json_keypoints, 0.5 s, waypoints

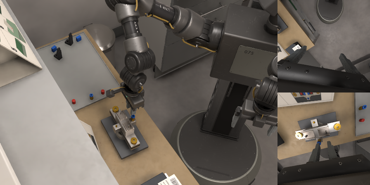R 383 -450 153, 0 0 -100, -73 -68 0, 24. L 458 -18 342, 0 0 -100, 0 100 0, 110. Base. Camera 1225 -267 1502, -56 -11 -82, -25 97 5
{"right": {"points": [382.8, -450.0, 272.7, 398.7, -435.0, 152.7, 366.5, -465.0, 152.7]}, "left": {"points": [458.1, -18.1, 461.8, 457.9, 46.8, 341.8, 457.9, -83.2, 341.8]}, "base": [0.0, 0.0, 0.000]}

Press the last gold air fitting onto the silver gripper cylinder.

{"right": {"points": [315.2, -542.7, 248.1, 333.0, -525.5, 128.1, 296.3, -559.5, 128.2]}, "left": {"points": [457.1, -19.6, 462.2, 457.0, 45.5, 342.2, 457.1, -84.5, 342.1]}}
